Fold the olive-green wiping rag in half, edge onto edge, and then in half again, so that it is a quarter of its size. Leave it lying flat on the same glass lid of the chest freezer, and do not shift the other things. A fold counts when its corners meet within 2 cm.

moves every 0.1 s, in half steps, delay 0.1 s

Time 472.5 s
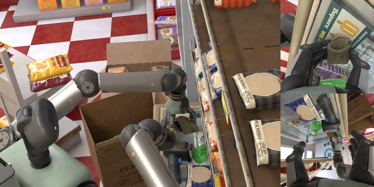C538 R495774532524579557407500538122t500429645i523569647m500569647r477569647e500736423 L503815599497600498592503538049t500569645i523500641m500502639r477499642e426738576

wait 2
Li500493504m500493504r500494502
hold
Li500493503m500493504
Li500494502m500493503r500494502
Li500495501m500493503r500494501
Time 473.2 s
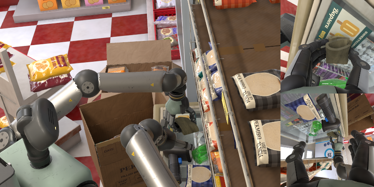C538 R495774532524579557407500538122t500429645i523569647m500569647r477569647e500736423 L503815599497600498592503538055t500568645i523494644m500496643r477494644e426738576

Li500495501m500493502
Li500495501m500494502r500495501
Li500495501m500494501r500494501
Li500494501m500494501r500494501
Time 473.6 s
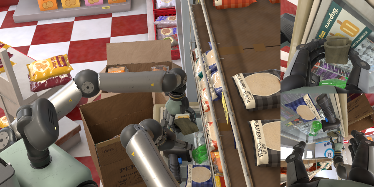C538 R495774532524579557407500538122t500429645i523569647m500569647r477569647e500736423 L503815599497600498592503538062t500568645i523488645m500488645r477488645e426738576

Li500494501m500494501r500494501
Li500494501m500494501r500494501
Li500494501m500496501
Lt500500501i500495500m500495500r500495500
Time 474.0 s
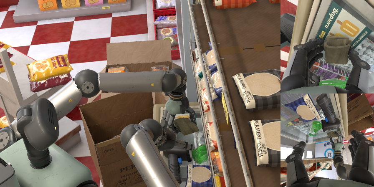C538 R495774532524579557407500538122t500429645i523569647m500569647r477569647e500736423 L503815599497600498592503538069t500568645i523482646m500482646r477481646e426738576

Li500495500m500496500r500495500
Li500496500
Lt500502500
Lt500503500
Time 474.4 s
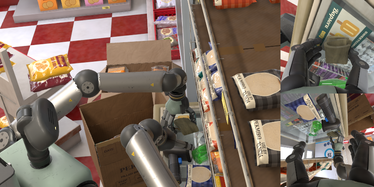C538 R495774532524579557407500538122t500429645i523569647m500569647r477569647e500736423 L503815599497600498592503538074t500569646i523476647m500478647r477476646e426738576

hold
Lt500503499
Lt500504499
Lt500504499
hold
Lt500502499
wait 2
L496494501501500496500t500501500
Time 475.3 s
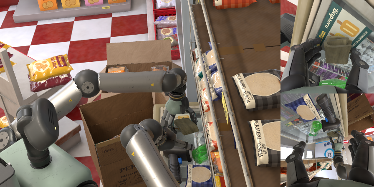C538 R495774532524579557407500538122t500429645i523569647m500569647r477569647e500736423 L503815599497600498592503538081t500576644i523476647m500477647r477476646e426738576

L496488501504500493500
L498484502504500493500
L498484500501500494500
L496484499501500494500
